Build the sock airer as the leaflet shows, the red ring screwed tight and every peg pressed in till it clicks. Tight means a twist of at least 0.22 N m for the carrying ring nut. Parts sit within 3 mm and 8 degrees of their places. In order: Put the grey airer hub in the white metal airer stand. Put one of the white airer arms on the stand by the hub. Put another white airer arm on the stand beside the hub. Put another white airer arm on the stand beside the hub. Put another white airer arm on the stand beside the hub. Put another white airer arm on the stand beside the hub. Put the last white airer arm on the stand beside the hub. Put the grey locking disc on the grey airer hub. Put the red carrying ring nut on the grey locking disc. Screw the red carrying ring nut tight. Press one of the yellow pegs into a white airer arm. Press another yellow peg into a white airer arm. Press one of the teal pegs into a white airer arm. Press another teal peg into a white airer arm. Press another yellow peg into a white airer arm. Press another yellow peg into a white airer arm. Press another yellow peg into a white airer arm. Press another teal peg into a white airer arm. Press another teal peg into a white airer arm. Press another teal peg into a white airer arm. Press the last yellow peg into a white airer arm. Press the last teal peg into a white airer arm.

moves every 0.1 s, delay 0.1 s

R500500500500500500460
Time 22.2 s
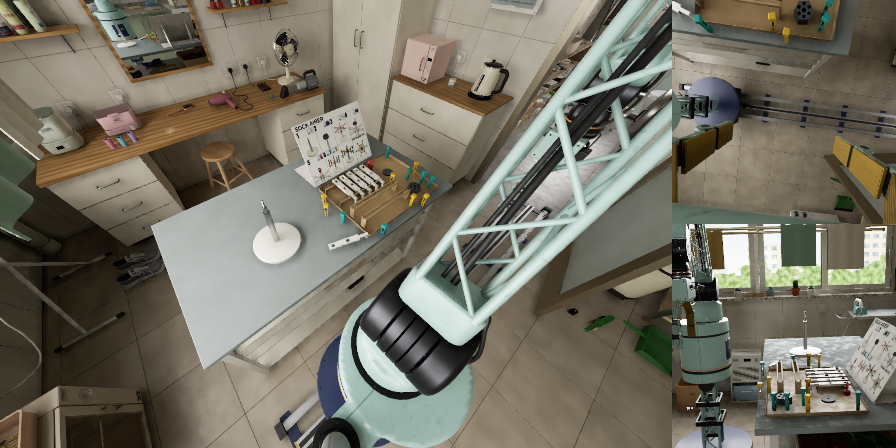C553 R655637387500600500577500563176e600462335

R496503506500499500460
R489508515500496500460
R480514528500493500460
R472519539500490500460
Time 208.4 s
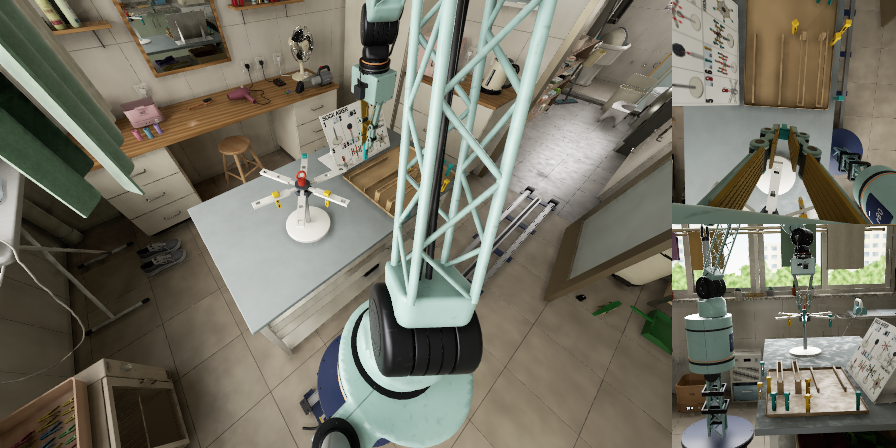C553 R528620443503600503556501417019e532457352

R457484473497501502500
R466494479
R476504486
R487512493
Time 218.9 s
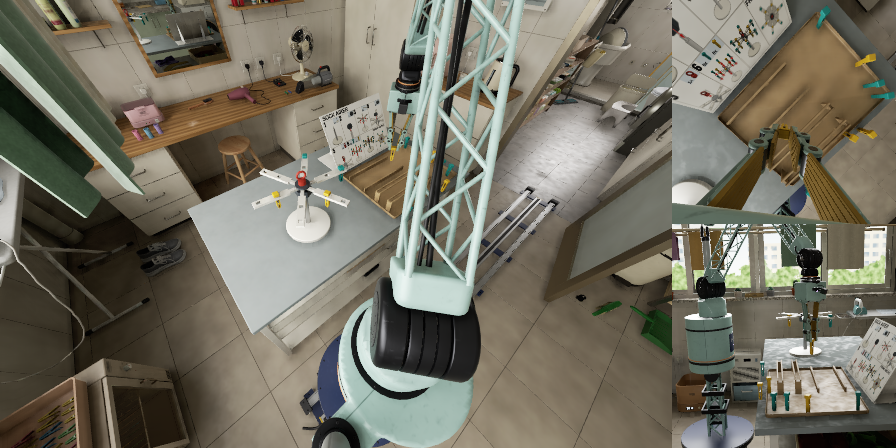C553 R568646479502600503597499475021e553484389

R443481471498503502500
R443480471498503502500
R443480472498503502500
R443481472497503502500
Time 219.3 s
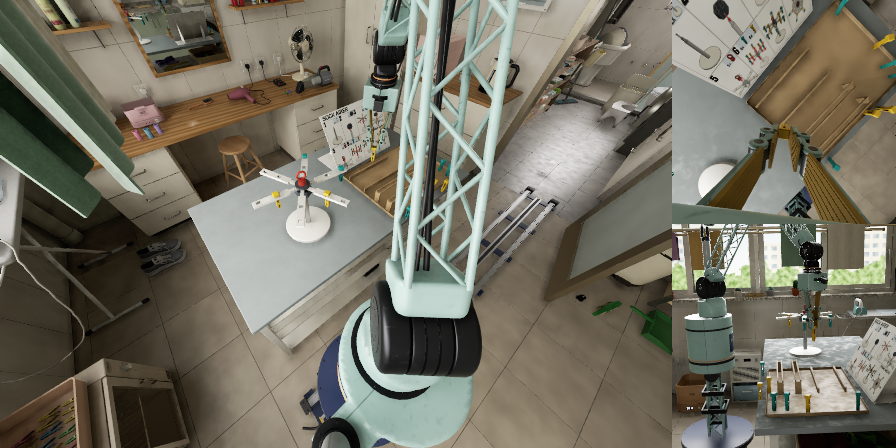C553 R543638466502600503596499472021e539473377

R442481471497503502500
R443481471498503501500
R443481472499503501500
R443481472498502502500
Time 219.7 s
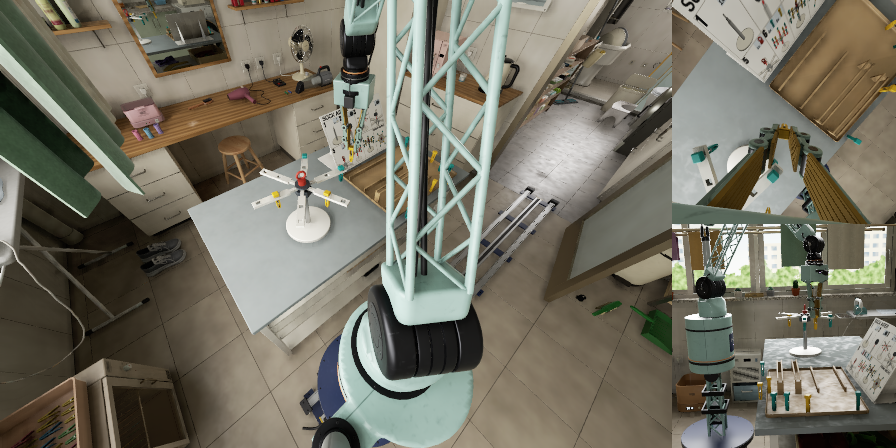C553 R518629453502600503594499467021e526464365

R443481472498502502500
R443481472498503502500
R442481472498503502500
R442481472498503502500
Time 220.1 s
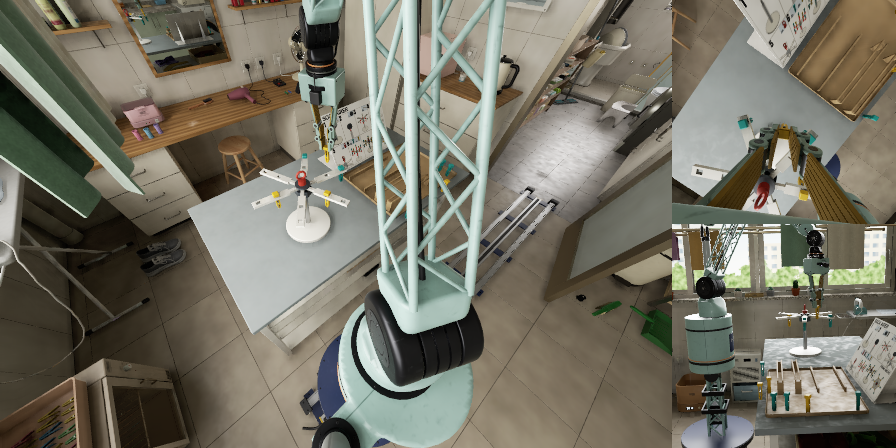C553 R489620438502600503593499462021e515458352

R442481472498503502500
R443481472498502502500
R444482473499502503500
R450488476499503503500
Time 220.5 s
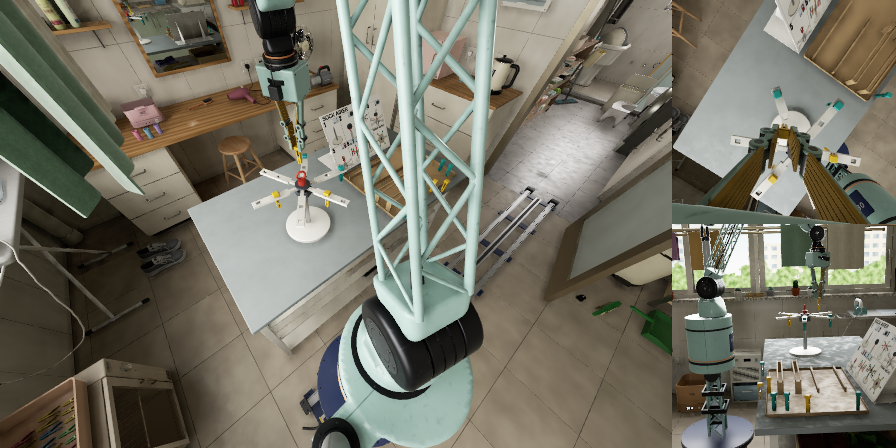C553 R464612425502600503591499458021e505454341

R460497481
R473509488498501502500
R484518493
R492521498
